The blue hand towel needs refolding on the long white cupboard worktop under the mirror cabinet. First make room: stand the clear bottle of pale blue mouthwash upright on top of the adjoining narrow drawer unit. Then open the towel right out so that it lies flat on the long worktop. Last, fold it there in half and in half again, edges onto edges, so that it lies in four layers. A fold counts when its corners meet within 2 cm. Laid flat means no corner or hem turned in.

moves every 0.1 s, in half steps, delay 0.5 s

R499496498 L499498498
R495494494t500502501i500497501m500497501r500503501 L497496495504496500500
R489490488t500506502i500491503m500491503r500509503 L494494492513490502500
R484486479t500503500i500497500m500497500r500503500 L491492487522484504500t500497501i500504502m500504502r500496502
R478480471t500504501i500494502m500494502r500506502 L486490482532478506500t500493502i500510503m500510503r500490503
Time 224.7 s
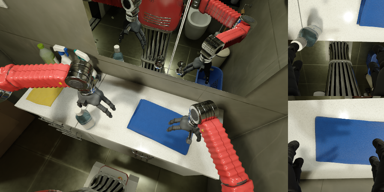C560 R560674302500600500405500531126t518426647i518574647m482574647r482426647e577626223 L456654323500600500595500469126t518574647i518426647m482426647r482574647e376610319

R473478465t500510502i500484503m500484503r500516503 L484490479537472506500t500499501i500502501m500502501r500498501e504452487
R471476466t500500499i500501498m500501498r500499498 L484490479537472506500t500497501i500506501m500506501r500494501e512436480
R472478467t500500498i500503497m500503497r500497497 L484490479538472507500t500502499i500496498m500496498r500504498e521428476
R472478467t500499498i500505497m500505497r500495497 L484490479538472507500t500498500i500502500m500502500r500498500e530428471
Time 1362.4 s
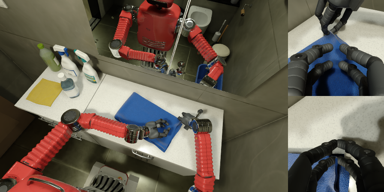C560 R576719336493587549578535448000t518498647i518507648m482508648r482493648e577698230 L545711318581550530528511405010t518513646i518487647m482487647r482513647e418691319

hold
hold
hold
hold
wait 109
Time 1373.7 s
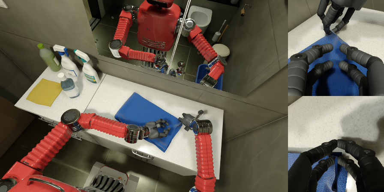C560 R576719335494587549578535448000t518498647i518507648m482508648r482493648e577698229 L545711318581550530528511405010t518513646i518487647m482487647r482513647e418691319

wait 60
R498496496502500504500
R497498495505500509500
R499498494507500514500
R498500492510498520500
R498500492511498521500
R498500492511498521500
R496500493513498520500
R496506493512500519500
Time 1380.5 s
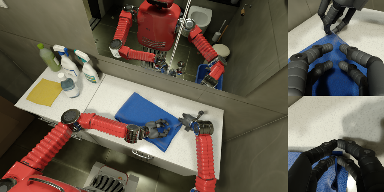C560 R576719334491586550577538449000t518498647i518507648m482508648r482492648e578698228 L545711318581550530528511405010t518513646i518487647m482487647r482513647e418691319

R497510495509500518500
R498510496508500516500
R498508496507500510500
Rm500463474
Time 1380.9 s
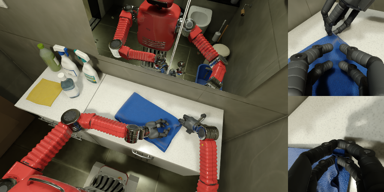C560 R575720333477579557570554454000t518498647i518507648m482508648r482492648e578700224 L545711318581550530528511405010t518513646i518487647m482487647r482513647e418691319

hold
Rr500537474
hold
hold
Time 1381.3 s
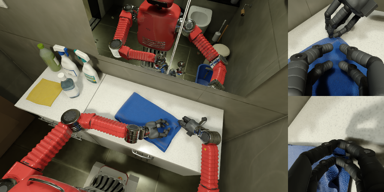C560 R575722333468571562563565458000t518498647i518507648m482505647r482494647e579703219 L545711318581550530528511405010t518513646i518487647m482487647r482513647e418691319

hold
hold
hold
hold
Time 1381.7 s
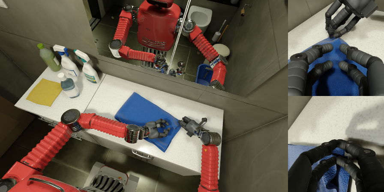C560 R575722333467570563562566458000t518498647i518507648m482506647r482495647e579704218 L545711318581550530528511405010t518513646i518487647m482487647r482513647e418691319

hold
hold
hold
hold
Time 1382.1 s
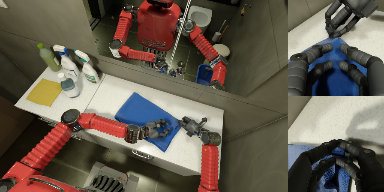C560 R575722332468571563563566458000t518498647i518507648m482505647r482495647e579704218 L545711318581550530528511405010t518513646i518487647m482487647r482513647e418691319

hold
hold
hold
hold
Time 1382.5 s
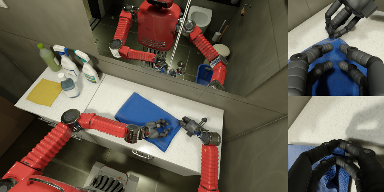C560 R574722332467571563563566458000t518498647i518507648m482506647r482495647e579704218 L545711318581550530528511405010t518513646i518487647m482487647r482513647e418691319

hold
hold
hold
hold
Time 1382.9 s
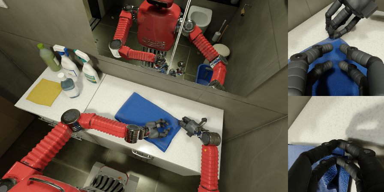C560 R575722332467571563563566458000t518498647i518507648m482506647r482495647e579704218 L545711318581550530528511405010t518513646i518487647m482487647r482513647e418691319

R499496498500500500500
R499498498
hold
hold
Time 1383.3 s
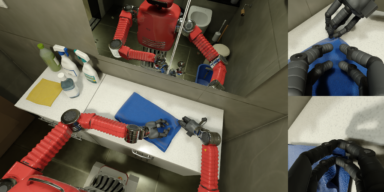C560 R575722333468571563563566458000t518498647i518507648m482505647r482494647e579704218 L545711318581550530528511405010t518513646i518487647m482487647r482513647e418691319

hold
hold
hold
hold
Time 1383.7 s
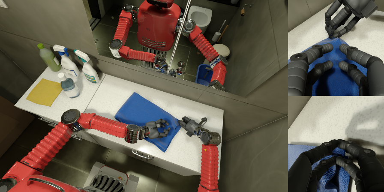C560 R574722333467571563563566458000t518498647i518507648m482505647r482495647e579704219 L545711318581550530528511405010t518513646i518487647m482487647r482513647e418691319

hold
hold
hold
hold
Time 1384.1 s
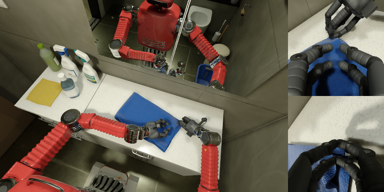C560 R574722333467571563563566458000t518498647i518507648m482506647r482495647e579704219 L545711318581550530528511405010t518513646i518487647m482487647r482513647e418691319

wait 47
L511502503500496500500
L524506508500494500500t500499500i500501500m500501500r500499500
L540512513502490499500t500498499i500504498m500505498r500496498
L547514516502488499500t500499500i500501500m500501500r500499500
L539518509
L523520501500494500500
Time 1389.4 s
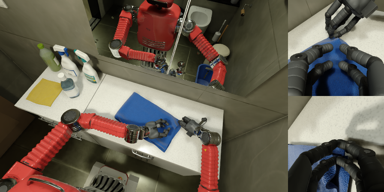C560 R574722333467571563563566458000t518498647i518507648m482506647r482495647e579704218 L545711318581550530528511405010t518513646i518487647m482487647r482513647e418691319

L509522495
L499520489
L493514481501498502500
L487506475500498504500
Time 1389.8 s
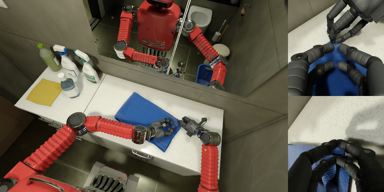C560 R574722333467571563563566458000t518498647i518507648m482506647r482495647e579704218 L553714322579550536535512407007t518512646i518489646m482489646r482511646e425692315

L483500468500498504500r500501500
L481498467497496504500
L478498466497496504500
L480496465498496505500
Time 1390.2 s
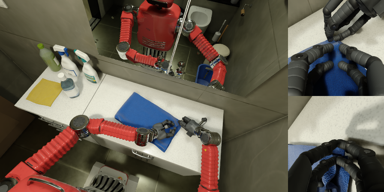C560 R574722333467571563563566458000t518498647i518507648m482506647r482495647e579704218 L555719321578550537537512408008t518512646i518488646m482488647r482512646e429695312

L480498465498496505500
L483498466498496505500r500502501
L483498471498496505500
L485496476
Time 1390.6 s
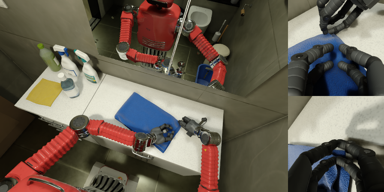C560 R574722333467571563563566458000t518498647i518507648m482506647r482495647e579704218 L552720314576552539539512409008t518512646i518488646m482488647r482511646e428696312

L492496484
L496498493498500501500
hold
hold
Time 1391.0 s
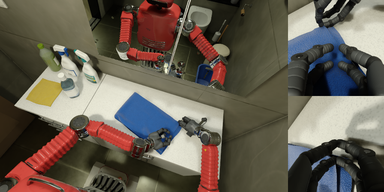C560 R574722333467571563563566458000t518498647i518507648m482506647r482495647e579704218 L547720308573555540541512410008t518512646i518488646m482488647r482512646e428696312

hold
hold
hold
hold
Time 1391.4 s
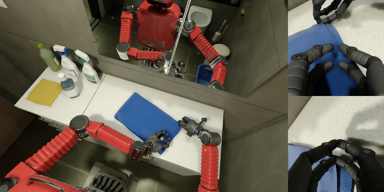C560 R574722333467571563563566458000t518498647i518507648m482506647r482495647e579704218 L546720305572557540541512410008t518512646i518488646m482488647r482512647e428695312

hold
hold
hold
hold
hold
hold
hold
Lr500501500
hold
hold
hold
hold
hold
hold
hold
hold
hold
hold
hold
hold
hold
hold
hold
hold
hold
hold
hold
hold
hold
hold
hold
hold
hold
hold
hold
Lr500501501
hold
hold
hold
Lr500501500
hold
hold
hold
hold
hold
hold
hold
hold
Lr500501500
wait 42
Lr500501501
hold
hold
hold
Lr500501500
hold
hold
hold
hold
hold
hold
Lr500501500
hold
hold
hold
hold
hold
hold
hold
hold
hold
hold
hold
hold
hold
hold
hold
hold
hold
hold
hold
hold
hold
hold
hold
hold
hold
hold
hold
hold
hold
hold
hold
hold
R501494497497500495500
R501492497494500488500
R500488496487500480500
R502486495484500474500
R502484495483502471500
R502486495483502471500
R501488493483500471500
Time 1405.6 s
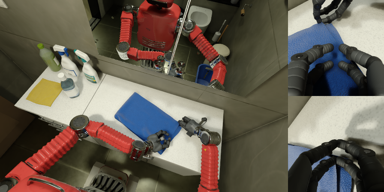C560 R575722332469572562564564457000t518498647i518507648m482506647r482495647e579704219 L546720305572557540541512410008t518512646i518488646m482488647r482512647e428695312

R496490493483500471500
R495494491483500473500
R493494490483500473500
R489494488481500472500
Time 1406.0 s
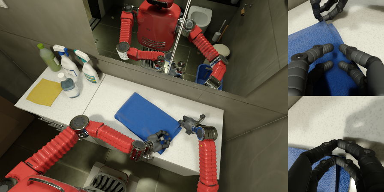C560 R576720331484583553574545451000t518498647i518507648m482506647r482495647e579700223 L546720305572557540541512410008t518512646i518488646m482488647r482512647e428695312

R491498487481500472500m500465475
R492496488483500471500
R490498489483500473500
R489502492485500476500
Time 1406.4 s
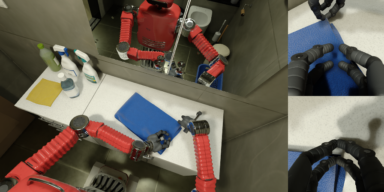C560 R575719330502590543581524447000t518498647i518507648m482504646r482494647e578696228 L546720305572557540541512410008t518512646i518488646m482488647r482512647e428695312

R490506494487500480500
R492510497489500483500
R495510498491500487500
R495508498m500464474 L499494498
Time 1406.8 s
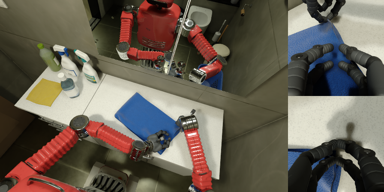C560 R574719327521593531584499445000t518498647i518507648m482504647r482493648e577694233 L546720305572557540541512410008t518512646i518488646m482488647r482512647e428695312

R496504497498500496500 L500488500
L504476503502500499500
L507468510503502496500
L513474525503506492500r500499500
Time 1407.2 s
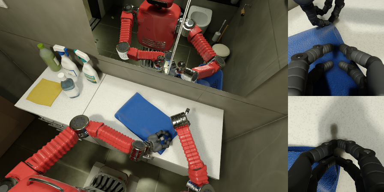C560 R573720326533591523582484446000t518498647i518507648m482505647r482494648e575693238 L546720305572557540541512410008t518512646i518488646m482488647r482512647e428695312

Rm500463474 L518486538505510488500
L517494534504508491500
L512498519503506494500
hold
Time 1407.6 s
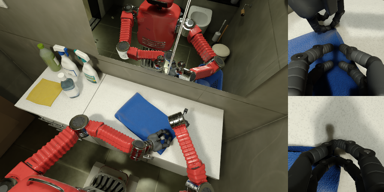C560 R572722326537591521582480446000t518498647i518507648m482505647r482495647e574693239 L546717306572556541541512410008t518512646i518488646m482488647r482513647e428694313

L500498500
hold
hold
hold
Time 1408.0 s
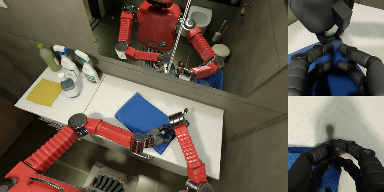C560 R572722326536591521582480446000t518498647i518507648m482505647r482495647e574693239 L550714312578551538537512408008t518512646i518488647m482488647r482512647e426694314

hold
hold
hold
hold
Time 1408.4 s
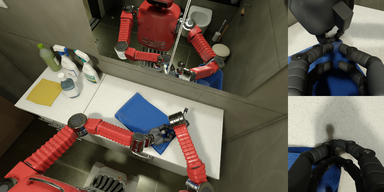C560 R572722326536591521582480446000t518498647i518507648m482505647r482495647e574693239 L550714313578549537536512408008t518512646i518488647m482488647r482512647e426694314

L499496498
hold
R500500500499500498500
R500496500
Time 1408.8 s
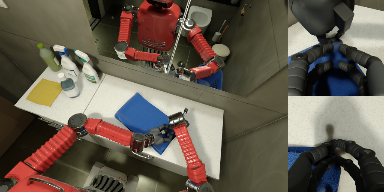C560 R572722326537591521582480446000t518498647i518507648m482506647r482495647e574693239 L550714313578549537536512408008t518512646i518488647m482488647r482512647e426694314

hold
hold
hold
hold
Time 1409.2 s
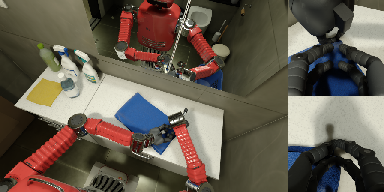C560 R572722326537591521582480446000t518498647i518507648m482505647r482495647e574693239 L550714313578550537536512408008t518512646i518488647m482488647r482512647e426694314

hold
hold
hold
hold
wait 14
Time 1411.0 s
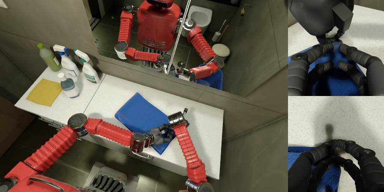C560 R572722326537591521582479446000t518498647i518507648m482505647r482495647e574693240 L550714313578550537536512408008t518512646i518488647m482488647r482512647e426694314

hold
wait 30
Rr500535475
hold
hold
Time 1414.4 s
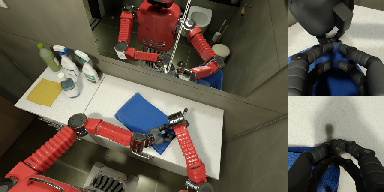C560 R572722326537591521582479446000t518498647i518507648m482506647r482494648e574693240 L550714313578550537536512408008t518512646i518488647m482488647r482512647e426694314

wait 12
R496496497498500501500
R495494496
R495492496498502501500
R495496496496502502500
R496500497 L499498498
R496504497498500501500 L501502497
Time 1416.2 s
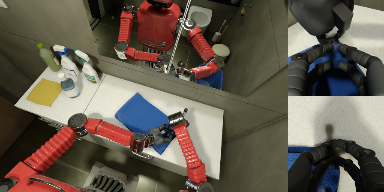C560 R572722326537591520582479446000t518498647i518507648m482505647r482496647e574693240 L550714313578550537536512408008t518512646i518488647m482488647r482512647e426694314

R497506499 L503508494
R497506499 L506514490
L506518490
L502516486500498500500
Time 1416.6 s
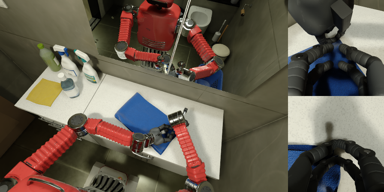C560 R571721326536592518581479446000t518498647i518507648m482505647r482496647e574693241 L550714313578549537536512408008t518512646i518488647m482488647r482512647e426694314

L495510482499498503500
L488504477497498504500
L482500473498496505500
L479498473498496505500r500501500
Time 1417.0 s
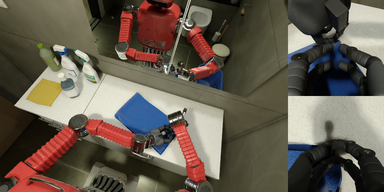C560 R571723326536592518581479446000t518498647i518507648m482505647r482496647e574693241 L551717312578550537536512408008t518512646i518488647m482488647r482512647e427695313

L480496470498496505500
L479498473498496505500
L481498472497496506500
L484498477498496505500
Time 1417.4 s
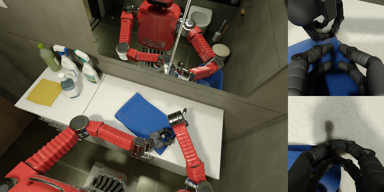C560 R571723326536592518581479446000t518498647i518507648m482505647r482496647e574693241 L550719308577551538538512408008t518512646i518488647m482488647r482511647e427697312

L488496481499498503500r500501500
L493498490499498503500
Lr500502501
hold
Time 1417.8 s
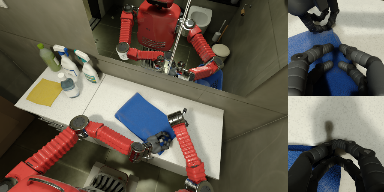C560 R571723326536592518581479446000t518498647i518507648m482505647r482496647e574693241 L545720302574555540540512409008t518512646i518488647m482488647r482512646e428697312

L499496498
hold
hold
hold
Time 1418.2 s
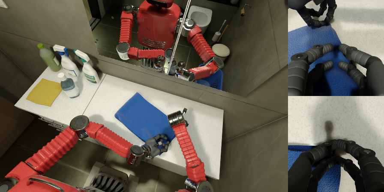C560 R571723326536592518581479446000t518498647i518507648m482505647r482496647e574693241 L543720300572557541541512410008t518512646i518488647m482488647r482512646e428696312

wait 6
Lr500501500
Lr500500499
hold
hold
Lr500501501
hold
hold
hold
hold
hold
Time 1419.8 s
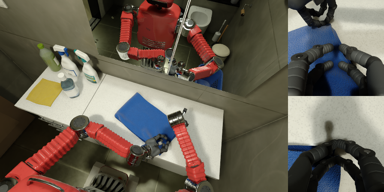C560 R571723326536592518581479446000t518498647i518507648m482505647r482496647e574693241 L543720300571557541541512410008t518512646i518488647m482488647r482512647e428696312

hold
hold
hold
hold
hold
hold
hold
Lr500500501
hold
hold
Lr500500499
hold
hold
Lr500501500
hold
hold
hold
hold
hold
hold
hold
Lr500501501
hold
hold
hold
hold
hold
hold
Lr500501500
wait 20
Lr500501500
hold
hold
hold
hold
hold
hold
hold
R501500497
R501502497
L496498493
R499502498 L493498486498498501500
L487498480499498503500
L483498473498496505500
L481498472498496505500
L483498471497496504500
L481498472497496504500
L483498473498496505500
